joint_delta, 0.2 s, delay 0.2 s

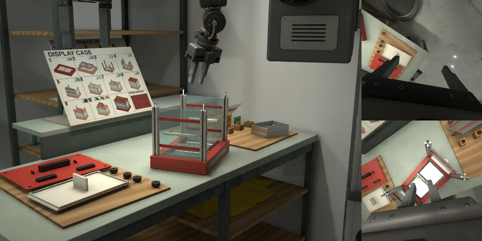R joints 114 16 -129 136 -65 -20 57, 441 -208 277, 33 -11 -94, -55 -83 -9, 30. L joints -29 133 28 118 -64 28 145, 432 420 427, 0 0 -100, 0 100 0, 110. Torso joints 914. Base. Camera -50 1121 454, 37 -90 -22, -92 -38 0

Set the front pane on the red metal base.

R503600487505452487587500 L502501500499499502500500 T498 B500500500
